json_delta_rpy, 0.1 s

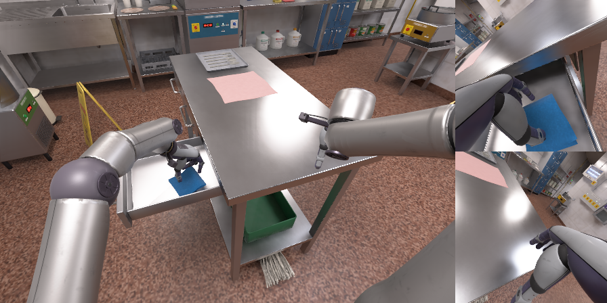R 412 -468 986, 0 0 -100, 65 -76 0, 106, tips 16 -12 136, 28 115 137, 5 116 138, -18 116 134. L 609 -75 818, -4 9 -100, -39 92 9, 37, tips 17 -10 137, 26 -91 138, 5 -36 98, -11 -30 88. Camera 48 -28 1449, 68 -24 -69, -34 -94 0

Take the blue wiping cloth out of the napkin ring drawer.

{"left": {"position": {"x": -0.2, "y": -0.8, "z": -6.8}}}
